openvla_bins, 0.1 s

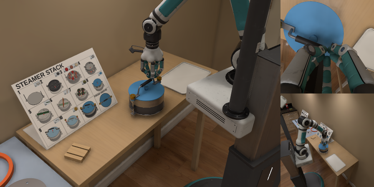R 56 -90 1365, 2 81 58, 94 -21 26, 12, tips 0 -14 147, 13 -4 147, 8 12 147, -8 11 147, -13 -4 147. Base. Camera 1763, -2 -81 -58

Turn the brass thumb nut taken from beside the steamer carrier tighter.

123 130 124 127 103 110 19 128 128 128 128 128 128 128 128 128 128 128 128 128 128 128 128 128 128
